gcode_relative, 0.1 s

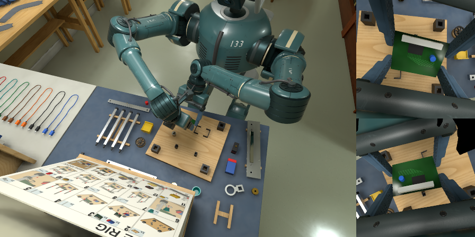R 403 -3 160, -34 0 -94, 0 100 0, 89. L 362 -3 140, 49 -1 -87, -1 -100 0, 89. Base. Camera 697 226 805, -40 -33 -86, -55 83 -6

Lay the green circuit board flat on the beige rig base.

T1 G91 G1 X0.0 Y0.0 Z0.0 A0.0 B0.0 C0.0 S79.0
T2 G91 G1 X-0.3 Y-0.1 Z0.7 A-0.1 B0.1 C0.0 S107.7
